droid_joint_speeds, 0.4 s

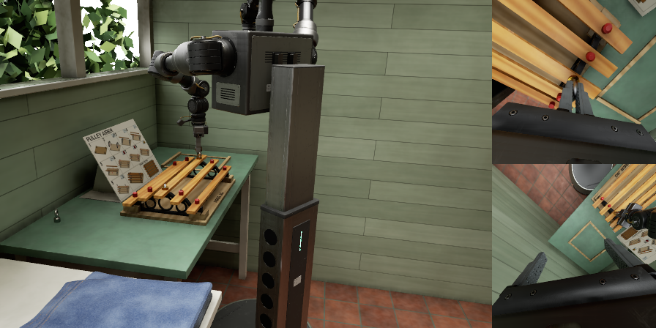R joints -21 146 38 117 -63 45 159, 429 -317 562, 0 0 -100, 0 100 0, 110. L joints 84 -10 -116 78 -64 -1 52, 467 -39 143, 0 0 -100, 81 -59 0, 8. Torso joints 935. Base. Camera -946 1123 642, 66 -69 -30, -72 -69 3

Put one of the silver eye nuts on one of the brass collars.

[-0.01, 0.01, 0.00, -0.01, 0.00, 0.00, 0.00, 0.00, 0.13, -0.06, -0.27, 0.06, 0.27, 0.14, -1.38, 1.00, 0.000, 0.000, 0.000, 0.000]
